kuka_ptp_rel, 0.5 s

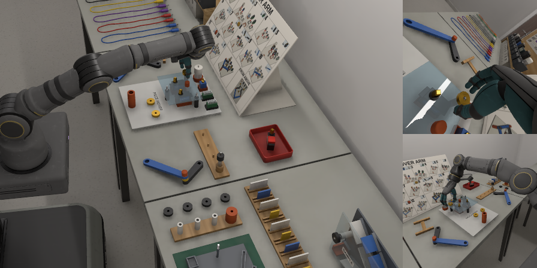R joints 5 54 34 41 10 85 -83, 563 177 67, 0 0 -100, -13 99 0, 37, tips 13 14 105, 18 64 105, 3 63 105. Torso joints 347. Camera 353 -1159 1134, 14 69 -71, 99 -16 4

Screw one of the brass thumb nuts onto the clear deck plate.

PTP_REL {A1 0.12, A2 -0.09, A3 0.00, A4 0.29, A5 0.04, A6 -0.16, A7 -0.10}
GRIP(26.0)
SET_thumb({thumb_x -1.0, thumb_y 7.0, thumb_z 0.0})
SET_index({index_x 0.0, index_y -5.8, index_z 0.2})
SET_middle({middle_x 0.0, middle_y -5.1, middle_z 0.0})
